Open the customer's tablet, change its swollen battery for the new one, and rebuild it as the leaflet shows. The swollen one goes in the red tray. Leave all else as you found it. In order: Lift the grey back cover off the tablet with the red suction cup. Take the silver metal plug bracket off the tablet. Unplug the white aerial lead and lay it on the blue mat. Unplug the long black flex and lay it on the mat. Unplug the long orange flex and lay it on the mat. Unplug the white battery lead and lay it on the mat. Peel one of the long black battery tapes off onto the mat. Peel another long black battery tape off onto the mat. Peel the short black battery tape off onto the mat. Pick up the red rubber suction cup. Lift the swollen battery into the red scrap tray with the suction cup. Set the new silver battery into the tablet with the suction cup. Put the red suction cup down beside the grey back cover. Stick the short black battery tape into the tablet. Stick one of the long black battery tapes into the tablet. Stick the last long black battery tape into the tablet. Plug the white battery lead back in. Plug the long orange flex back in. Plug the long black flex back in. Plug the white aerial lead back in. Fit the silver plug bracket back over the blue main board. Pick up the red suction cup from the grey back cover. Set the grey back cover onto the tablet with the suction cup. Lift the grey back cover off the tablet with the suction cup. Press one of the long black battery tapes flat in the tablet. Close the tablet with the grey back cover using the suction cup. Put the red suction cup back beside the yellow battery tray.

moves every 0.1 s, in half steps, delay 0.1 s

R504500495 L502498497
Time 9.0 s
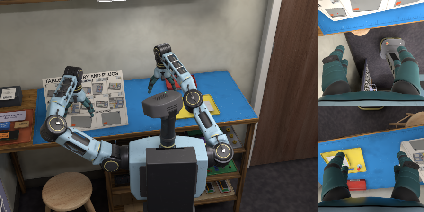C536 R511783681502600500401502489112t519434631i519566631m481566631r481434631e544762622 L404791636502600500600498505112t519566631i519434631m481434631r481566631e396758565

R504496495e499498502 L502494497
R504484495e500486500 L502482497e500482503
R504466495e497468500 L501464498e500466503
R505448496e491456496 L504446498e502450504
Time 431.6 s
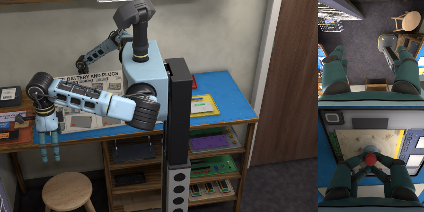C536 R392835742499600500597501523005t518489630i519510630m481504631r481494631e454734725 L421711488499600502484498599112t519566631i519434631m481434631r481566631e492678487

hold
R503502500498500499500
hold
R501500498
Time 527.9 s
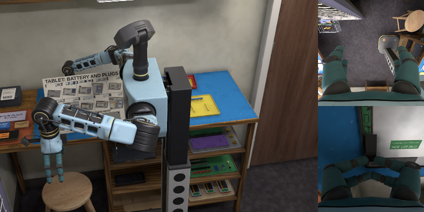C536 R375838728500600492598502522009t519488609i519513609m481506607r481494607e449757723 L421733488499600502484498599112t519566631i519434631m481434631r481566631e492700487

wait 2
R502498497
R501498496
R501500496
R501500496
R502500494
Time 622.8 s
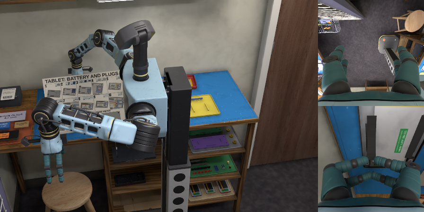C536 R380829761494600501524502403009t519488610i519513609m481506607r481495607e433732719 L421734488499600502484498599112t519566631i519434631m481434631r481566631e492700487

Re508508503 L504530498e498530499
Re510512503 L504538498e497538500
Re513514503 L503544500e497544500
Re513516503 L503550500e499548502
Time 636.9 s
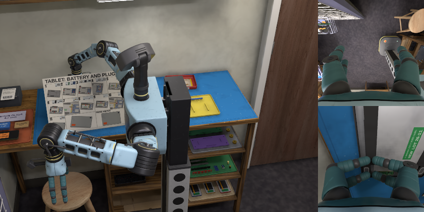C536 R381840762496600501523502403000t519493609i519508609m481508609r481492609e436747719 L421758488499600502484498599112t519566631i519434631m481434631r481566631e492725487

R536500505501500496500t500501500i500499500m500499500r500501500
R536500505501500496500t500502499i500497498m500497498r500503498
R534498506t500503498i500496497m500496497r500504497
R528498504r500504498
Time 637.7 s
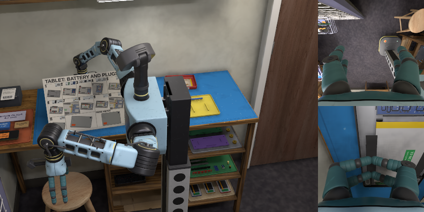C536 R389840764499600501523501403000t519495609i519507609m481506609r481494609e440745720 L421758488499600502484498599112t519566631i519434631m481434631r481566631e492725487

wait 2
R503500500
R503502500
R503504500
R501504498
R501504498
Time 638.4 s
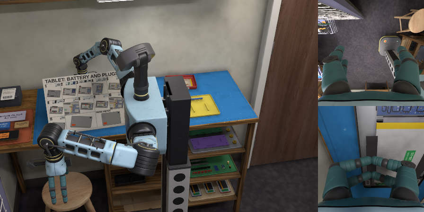C536 R389841764500600501523501403000t519495609i519507609m481506609r481494609e440745721 L421758488499600502484498599112t519566631i519434631m481434631r481566631e492725487

R501504498
hold
R503502500
R503504500
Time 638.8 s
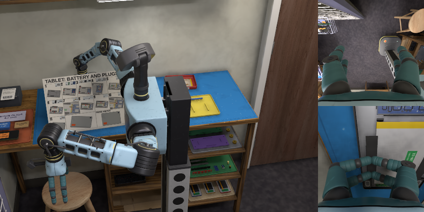C536 R389842764500600501523501403000t519495609i519507609m481506609r481494609e440746721 L421758488499600502484498599112t519566631i519434631m481434631r481566631e492725487

hold
R503498500
hold
hold
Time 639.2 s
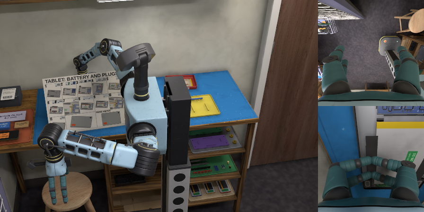C536 R389842764499600501523501403000t519495609i519507609m481506609r481494609e440746721 L421758488499600502484498599112t519566631i519434631m481434631r481566631e492725487

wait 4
R502500497
R502502497
R503504500
R503504500
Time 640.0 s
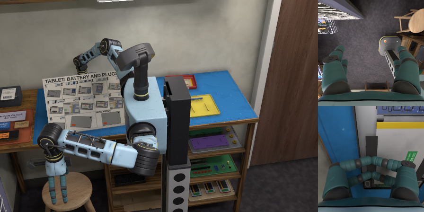C536 R389842763499600501523501403000t519495609i519507609m481506609r481494609e440746721 L421758488499600502484498599112t519566631i519434631m481434631r481566631e492725487

hold
hold
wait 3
R503498500
hold
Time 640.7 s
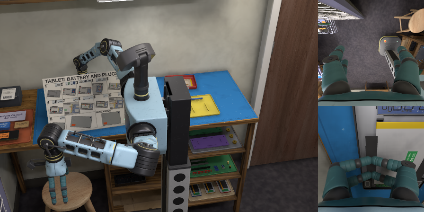C536 R389842763499600501523501403000t519495609i519507609m481506609r481494609e440746721 L421758487499600502484498599112t519566631i519434631m481434631r481566631e492725487

R503494500
R503492500
hold
hold
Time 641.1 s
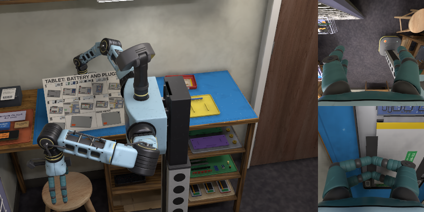C536 R389841764499600501523501403000t519495609i519507609m481506609r481494609e440745721 L421758488500600502484498599112t519566631i519434631m481434631r481566631e492725487

hold
hold
R510498500
R519496502
R528494504502502501500
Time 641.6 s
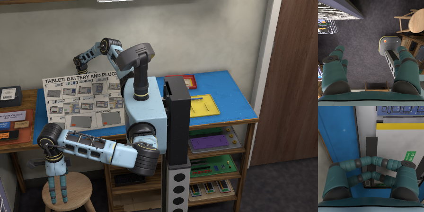C536 R390841764499600501523501403000t519495609i519507609m481506609r481494609e441745721 L421758488500600502484498599112t519566631i519434631m481434631r481566631e492725487

R529494502
R523496500
hold
hold
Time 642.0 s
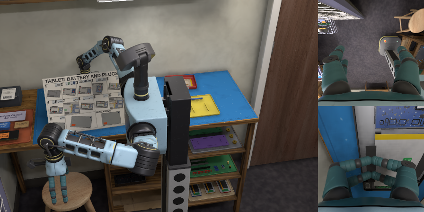C536 R394841764499600502522502402000t519495609i519507609m481506609r481494609e443742721 L421758488499600502484498599112t519566631i519434631m481434631r481566631e492725487

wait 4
R503500500
R503502500
R500504500
R500504500
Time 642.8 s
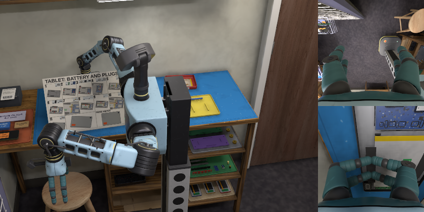C536 R394841764499600502522502402000t519495609i519507609m481506609r481494609e443742721 L421758488499600502484498599112t519566631i519434631m481434631r481566631e492725487

R501504498
R503504500
R503504500
hold
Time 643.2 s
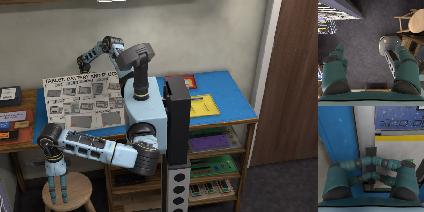C536 R394842764499600502522502402000t519495609i519507609m481506609r481494609e442743721 L421758488499600502484498599112t519566631i519434631m481434631r481566631e492725487

R503498500
hold
hold
hold
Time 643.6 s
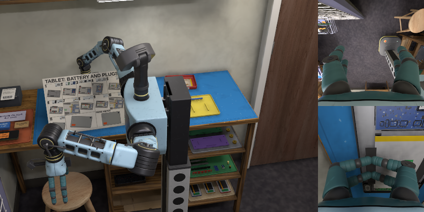C536 R394842764499600502522502402000t519495609i519507609m481506609r481494609e443743721 L421758488499600502484498599112t519566631i519434631m481434631r481566631e492725487

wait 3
R501500498
R501502498
R501504498
R501506498
hold
R503504500
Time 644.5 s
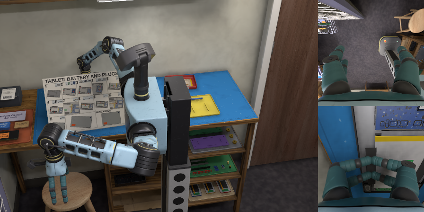C536 R394842764499600502522502402000t519495609i519507609m481506609r481494609e442743721 L421758487499600502484498599112t519566631i519434631m481434631r481566631e492725487

hold
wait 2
R511488499t500501499r500502498
R521480496499498502500t500499499i500500499m500500499r500500499
R536474492t500496500i500503500m500503500r500497500
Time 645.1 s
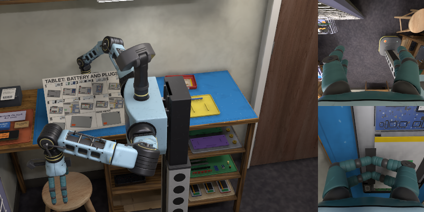C536 R395841764499600502522502403000t519494609i519507609m481506609r481493609e443742721 L421758488500600502484498599112t519566631i519434631m481434631r481566631e492725487

R551476489t500495500i500504500m500505500r500496500
R565480487
R574486486498500499500
R577490486
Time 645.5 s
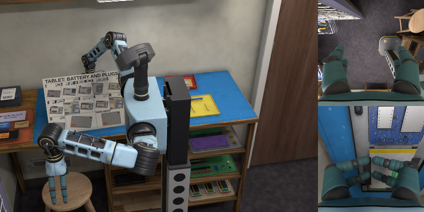C536 R404838762498600502523502403005t519489609i519510609m481511609r481490609e448734720 L421758488500600502484498599112t519566631i519434631m481434631r481566631e492725487

R578494484
R579494485
R581492484
R581492484
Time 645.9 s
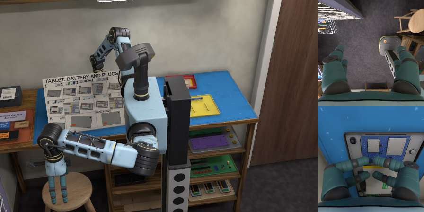C536 R418837759498600501523502403005t519489609i519511609m481511609r481489609e454727718 L421758488500600502484498599112t519566631i519434631m481434631r481566631e492724487

R579494485
R579496485
R579500485
R578502484
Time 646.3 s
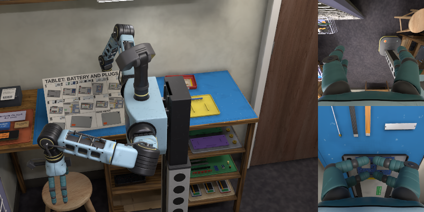C536 R429836757498600501523502403005t519489609i519511609m481511609r481489609e460722717 L421758488500600502484498599112t519566631i519434631m481434631r481566631e492724487

R578504484
R578506484
R578508484
R578510484
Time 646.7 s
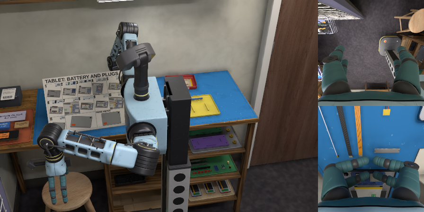C536 R442837755498600501523502403005t519489609i519511609m481511609r481489609e465719716 L421758488500600502484498599112t519566631i519434631m481434631r481566631e492724487

R575512482
R569512485
R561516486
R549520489
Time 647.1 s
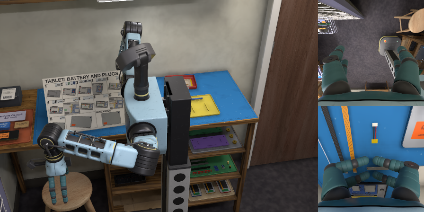C536 R453839752498600501523501403005t519489609i519511609m481511609r481489609e471719715 L421758488500600502484498599112t519566631i519434631m481434631r481566631e492724487

R538522494
R522518497
hold
hold
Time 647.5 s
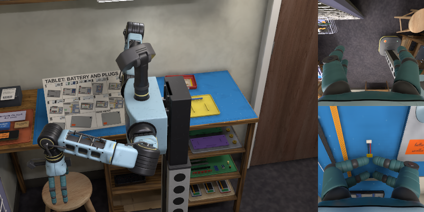C536 R458843751498600501523501403005t519489609i519511609m481511609r481489609e472720716 L421758488499600502484498599112t519566631i519434631m481434631r481566631e492724487

hold
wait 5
R502500504
R504500505
R504500505
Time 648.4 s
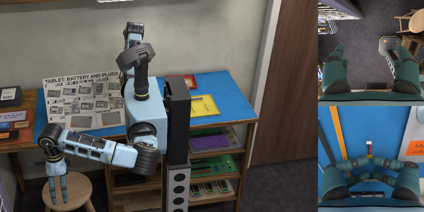C536 R458843752499600501523501403005t519489609i519511609m481511609r481489609e472721717 L421758488499600502484498599112t519566631i519434631m481434631r481566631e492724487

hold
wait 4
R501502498
hold
R503504500
